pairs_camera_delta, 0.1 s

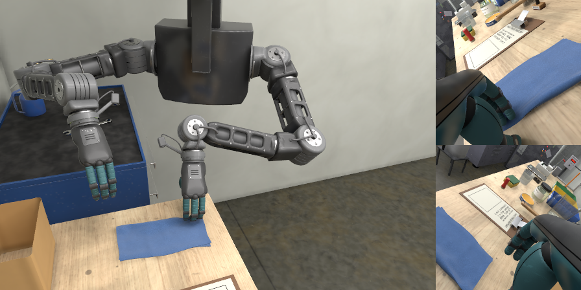R -259 88 733, -3 86 50, 48 46 -75, 60, tips 15 9 124, 21 84 126, 4 84 126, -13 85 121. L -83 180 857, -11 86 49, -21 -50 84, 22, tips 15 -28 124, 21 -65 125, 4 -65 125, -12 -65 122. Base. Camera 1515, 4 -86 -52

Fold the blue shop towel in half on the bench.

R: position x=+0 y=+0 z=+1 grip=+1 thumb thumb_x=+0 thumb_y=+0 thumb_z=+0 index index_x=+0 index_y=+0 index_z=+0 middle middle_x=+0 middle_y=+0 middle_z=+0 ring ring_x=+0 ring_y=+0 ring_z=+0 | L: position x=+0 y=-1 z=+1 rotation rx=+0.3 ry=+0.0 rz=+0.0 grip=+1 thumb thumb_x=+0 thumb_y=+0 thumb_z=+0 index index_x=+0 index_y=-1 index_z=+0 middle middle_x=+0 middle_y=-2 middle_z=+0 ring ring_x=+0 ring_y=+0 ring_z=+0 | base forward=+0 left=+0 turn_left=+0.0
